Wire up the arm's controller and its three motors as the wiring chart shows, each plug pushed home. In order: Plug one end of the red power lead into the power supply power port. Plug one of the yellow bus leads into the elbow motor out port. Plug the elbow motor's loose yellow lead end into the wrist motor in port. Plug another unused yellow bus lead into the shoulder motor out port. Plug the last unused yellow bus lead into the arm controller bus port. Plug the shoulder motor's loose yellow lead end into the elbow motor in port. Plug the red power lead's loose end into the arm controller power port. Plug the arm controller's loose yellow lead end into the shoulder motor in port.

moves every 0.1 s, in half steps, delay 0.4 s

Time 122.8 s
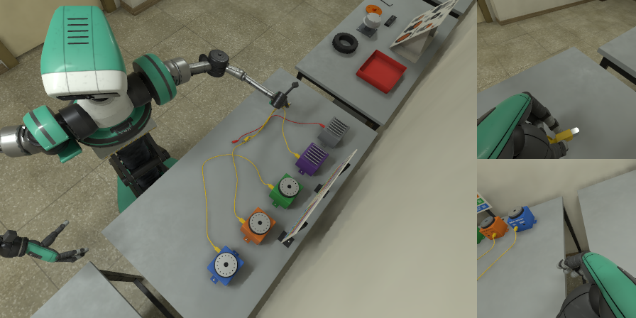C564 R378753290552557564560529425096t515488623i521606624m504606625r487607622l472604602e286711344 L587785469562578504543471414001t515466624i516444625m506456566r490460559l479461553e495732482

L500498497499504498500i501507498r500498499
L505492481489514496500
L510486464480522493500
L515480451473528491500
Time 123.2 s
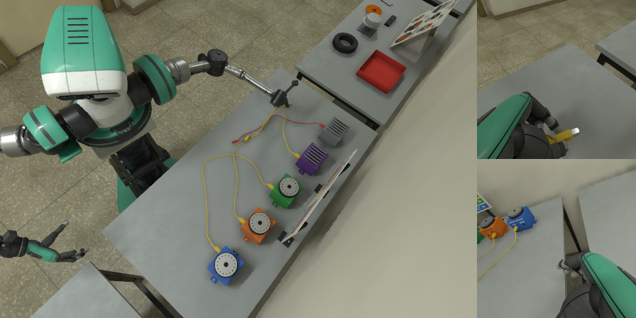C564 R378753290552557564560529425096t515488623i521606624m504606625r487607622l472604602e286711344 L587784469562578502542469415002t515466624i516443625m506455563r490459557l479460552e493732483

L517478439473528491500
L512478430472530494500
L507478427472530494500t502493498
L495484428472530496500t502492498i501509497e488520501
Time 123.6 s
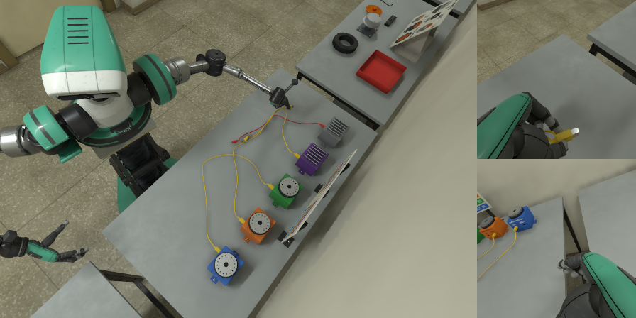C564 R378753290552557564560529425096t515488623i521606624m504606625r487607622l472604602e286711343 L589782464564576488532459414002t515466624i516443626m506455563r490457556l478459551e492734485

L487486427470528498500t502493498i501508497e487522503
L477490427470528500500t502492498l500499500e484526502
L470494428470530500500t502490497i502510496e480532500
L463496432471530502500t502488497i502512496e477532500
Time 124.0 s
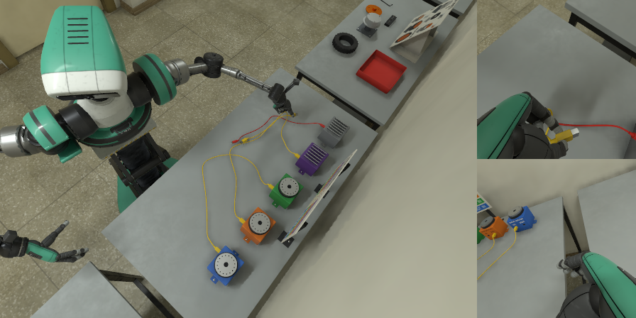C564 R378753290552557564560529425096t515488623i521606624m504606625r487607622l472604602e286711344 L591778449563567461512442419002t515466624i516443626m506455563r490457556l478459551e489738485

L460498435470530503500t502487496i502513495e479532499
L458502436471530505500t502485495i502515494
L460502435472530506500t502484494i503517493
L462504434472530509500t502486496i502514495
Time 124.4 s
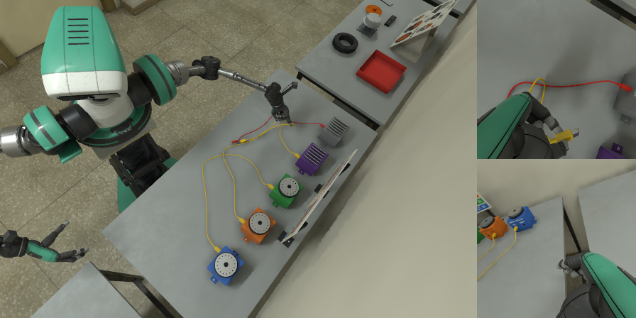C564 R378753290552557564560529425096t515488623i521606624m504606625r487607622l472604602e286711344 L586776433552557436497427432002t516466624i516443625m506455563r490457556l478458551e486743485

L460508432473530511500t502485495i503516494
L462512431473530511500t502484494
L464514430474530512500
L466518430474528515500
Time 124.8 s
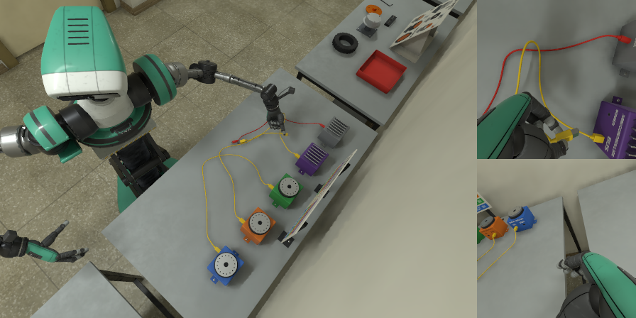C564 R378753290552557564560529425096t515488623i521606624m504606625r487607622l472604602e286711344 L577775419535544417487415449001t516465624i516443625m506455563r490457556l478458551e483749484

L469520430474528515500
L472522428475530517500
L476524425478530517500
L479530423481526517500
